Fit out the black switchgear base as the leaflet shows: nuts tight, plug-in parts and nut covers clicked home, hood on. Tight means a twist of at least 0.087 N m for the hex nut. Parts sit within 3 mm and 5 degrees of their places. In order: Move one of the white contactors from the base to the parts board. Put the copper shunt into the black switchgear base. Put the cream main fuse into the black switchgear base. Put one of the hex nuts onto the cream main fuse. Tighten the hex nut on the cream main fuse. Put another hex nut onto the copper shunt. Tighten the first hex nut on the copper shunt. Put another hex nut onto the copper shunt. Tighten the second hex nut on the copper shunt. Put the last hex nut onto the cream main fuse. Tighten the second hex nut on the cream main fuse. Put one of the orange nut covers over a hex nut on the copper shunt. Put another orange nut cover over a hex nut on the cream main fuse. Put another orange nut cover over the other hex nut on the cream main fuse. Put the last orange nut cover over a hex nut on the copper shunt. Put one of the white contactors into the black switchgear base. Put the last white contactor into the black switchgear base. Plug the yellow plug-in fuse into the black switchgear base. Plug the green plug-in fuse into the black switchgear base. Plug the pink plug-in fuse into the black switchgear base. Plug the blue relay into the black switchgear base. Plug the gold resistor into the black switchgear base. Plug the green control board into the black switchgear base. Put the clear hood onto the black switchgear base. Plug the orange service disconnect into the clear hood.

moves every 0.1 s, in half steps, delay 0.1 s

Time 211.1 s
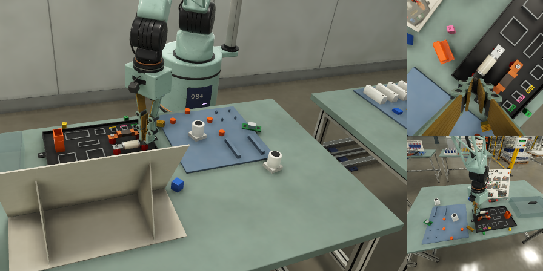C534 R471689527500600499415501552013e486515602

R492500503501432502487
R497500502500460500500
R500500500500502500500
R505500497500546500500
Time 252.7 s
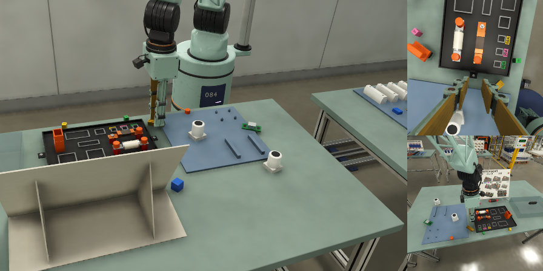C534 R479682547499600499462501592035e499508620

R554512589503498498500
R552512590
R552512590
R553510588
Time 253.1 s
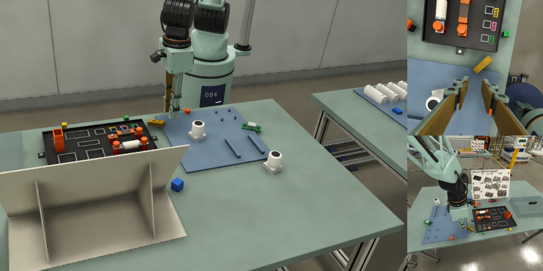C534 R490685565499600498461501592035e505502629

R551510586
R547510579
R535510561
R523506540
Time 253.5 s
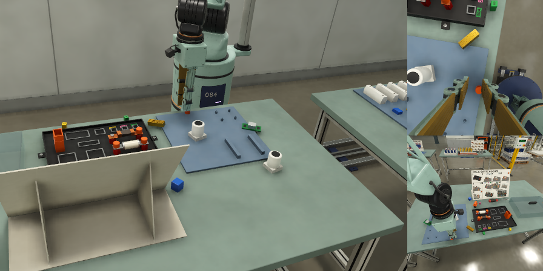C534 R500687582499600499461501592035e510498636

R512502518
hold
R500500500
hold
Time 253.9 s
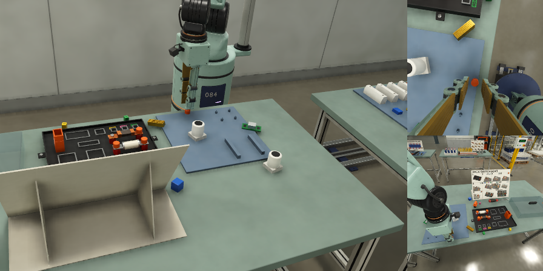C534 R502687586499600500461500592035e511497638

R500504500
R500518500
R500532500499502498500
R499536498
